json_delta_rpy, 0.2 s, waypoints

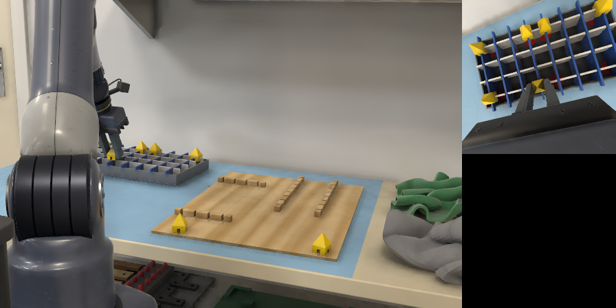R 603 243 858, 42 -3 -91, -7 -100 0, 23. Base. Camera -534 -448 1171, 92 31 -23, 33 -94 2

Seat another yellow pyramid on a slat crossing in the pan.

{"arm": {"position": {"x": 0.1, "y": -0.7, "z": 0.1}, "grip": 0.14}, "base": {"forward": -0.1, "left": 0.1, "turn_left": 0.0}}
